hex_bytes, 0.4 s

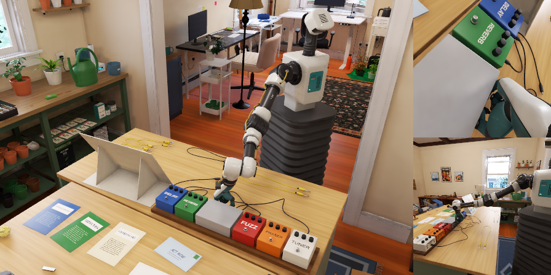R 95 1018 1205, 38 89 -23, -73 45 52, 0, tips 18 36 106, 20 55 108, 6 45 63, -10 43 56, -22 42 51. Base. Camera 1051, 0 48 88, 100 0 0

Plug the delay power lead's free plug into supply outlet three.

80F7F6800800800800FFE800800800800800800800800800800800800800800800800800800
